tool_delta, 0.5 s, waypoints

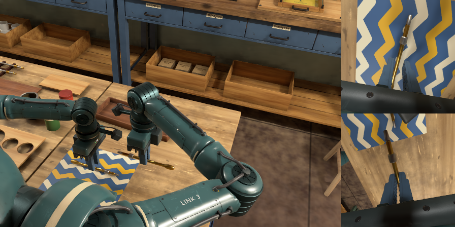R -46 683 637, 0 100 0, 33 0 94, 7. L -210 788 707, 1 100 0, -32 0 -95, 18. Base. Camera 816, 2 63 77, 100 -4 0

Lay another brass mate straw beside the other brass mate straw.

R500500500500500500493 L500500486499499501502 B500500500
